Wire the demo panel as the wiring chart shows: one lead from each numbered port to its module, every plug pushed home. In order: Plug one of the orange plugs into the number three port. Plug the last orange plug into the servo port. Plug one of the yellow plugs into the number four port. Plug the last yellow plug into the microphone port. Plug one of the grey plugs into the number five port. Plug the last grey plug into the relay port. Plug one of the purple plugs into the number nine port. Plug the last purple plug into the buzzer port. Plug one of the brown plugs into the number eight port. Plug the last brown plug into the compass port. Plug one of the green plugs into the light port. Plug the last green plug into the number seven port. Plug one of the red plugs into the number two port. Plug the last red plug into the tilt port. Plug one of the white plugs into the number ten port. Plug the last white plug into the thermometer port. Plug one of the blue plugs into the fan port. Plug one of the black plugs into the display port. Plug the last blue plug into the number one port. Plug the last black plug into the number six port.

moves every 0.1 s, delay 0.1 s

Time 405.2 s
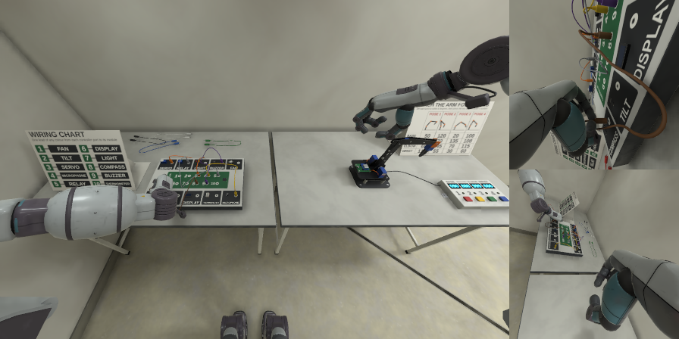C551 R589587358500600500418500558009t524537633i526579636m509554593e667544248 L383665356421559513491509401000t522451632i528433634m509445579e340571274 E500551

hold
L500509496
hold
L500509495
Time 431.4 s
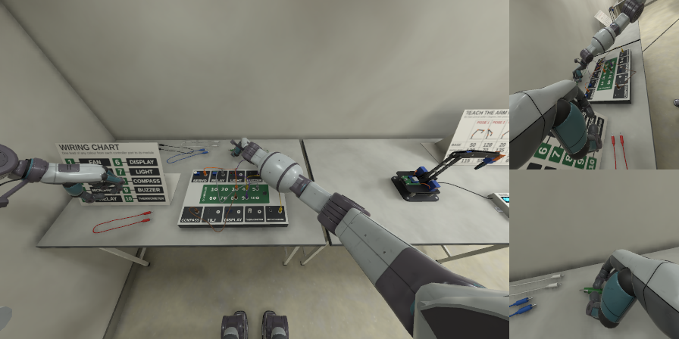C551 R466676432438574525536499593000t526543633i527570634m508555582e566625306 L374627327500600500418500443006t524460633i526423635m509446592e325537212 E500551

R500500500
hold
hold
hold
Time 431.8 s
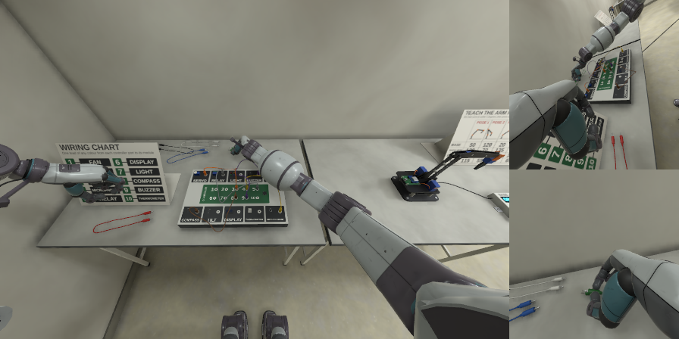C551 R466674432438574524536500593000t525543633i528570635m508556579e567625307 L374627327500600500418500443006t524460633i526423635m509446592e325537212 E500551

hold
hold
R500504498
R500504498
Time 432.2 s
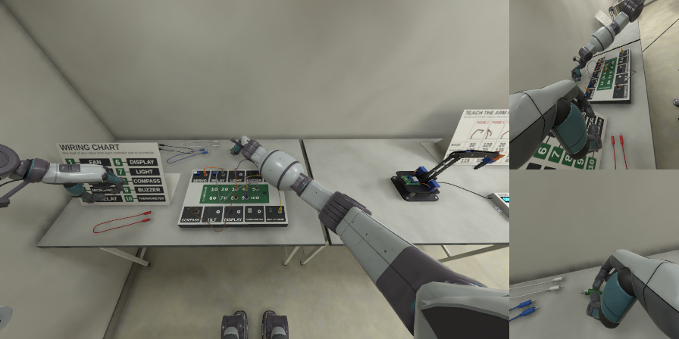C551 R466674432437574524536500593000t525543633i528570635m508556579e567625307 L374627327500600500418500443006t524460633i526423635m509446592e325537212 E500551

hold
R500502500
hold
hold
R500494499499495497500 L507502510502497500500
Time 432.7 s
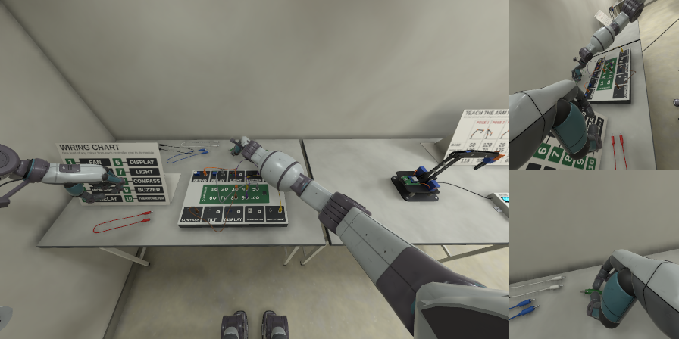C551 R466675432437574524536500593000t525543633i528570635m508556579e567625306 L374627327500600500418500443006t524460633i526423635m509446592e325537212 E500551

R500484498498489494500 L518503525505493501500
R502477499497484492500t501505498i501495497 L524503533507490502500
R502479498496483491500t501506498i501494497e520465526 L524504533508489502500
R502480498497483491500t501507497i501493496e517465525 L521504530509489502500
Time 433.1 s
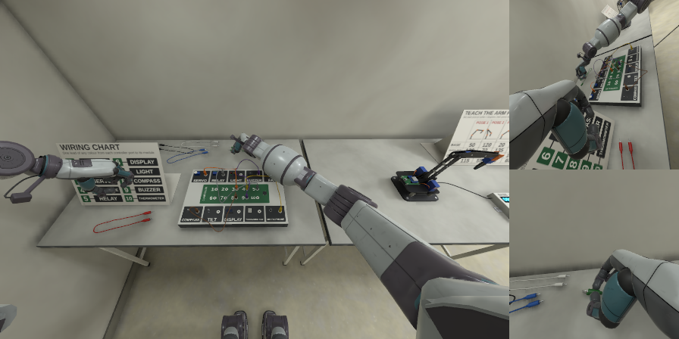C551 R466670431441579515524499597000t525543633i528570635m508556579e572619312 L380628336499600505423502437006t524460633i526423635m509446592e325538218 E500551

R500481496498482491500t501509497i501492496 L520503527509489501500
R501482496498482491500t501510496i501491495 L518502524510489501500
R500483496499482491500i502490495 L517502523510489500500
R501485496500483491500 L517503522510489500500
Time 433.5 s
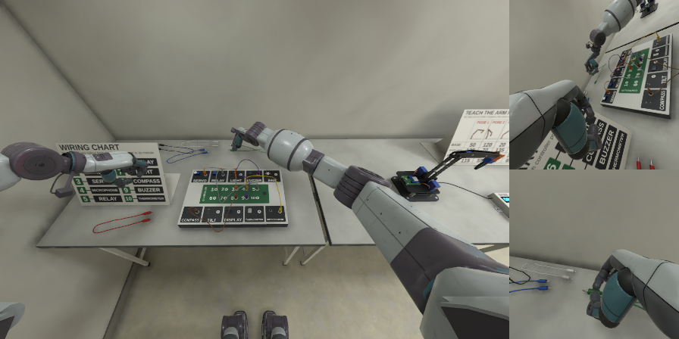C551 R467663429450587500500500600000t525544633i527570635m508556579e577606320 L388629347495599516434509426006t524460633i526423635m509446592e325540224 E500551

R501486495500483491500 L517503521510489500500
R502487494500483491500i501490494e503476513 L517503520510489500500
R502487494501482492500 L517502520510489499500
R502489493502482492500 L517502519510489499500
